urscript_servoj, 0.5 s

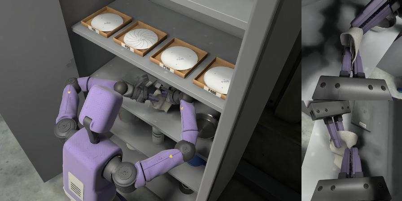R joints 110 34 -75 74 -60 63 -82, 511 -15 139, 20 78 -59, 79 22 57, 3. L joints 114 49 -96 110 73 -25 -155, 495 18 100, 58 -71 -40, -78 -63 0, 4. Torso joints 130. Camera -225 -531 1110, 51 42 -75, 63 -78 0
servoj([1.9243, 0.5854, -1.3170, 1.2965, -1.0405, 1.0964, -1.4257]) # right
rq_move(244) # right
servoj([1.9842, 0.8535, -1.6704, 1.9268, 1.2750, -0.4302, -2.7043]) # left
rq_move(240) # left
set_torso([0.130])

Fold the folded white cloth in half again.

rq_move(236) # right
servoj([1.9635, 0.8656, -1.6740, 1.9360, 1.2503, -0.4176, -2.6990]) # left
rq_move(225) # left
